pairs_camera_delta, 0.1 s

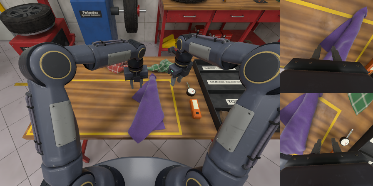R 190 -60 691, 0 62 79, 84 -43 34, 35. L -17 -40 702, 1 60 80, 99 -12 7, 35. Base. Head 0 52. Camera 616, 0 -61 -79

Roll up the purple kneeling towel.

R: position x=-15 y=-19 z=+19 rotation rx=+0.2 ry=-1.5 rz=-1.9 | L: position x=-13 y=+10 z=-9 rotation rx=-0.8 ry=+1.9 rz=+3.2 | base forward=+0 left=+0 turn_left=+0.0
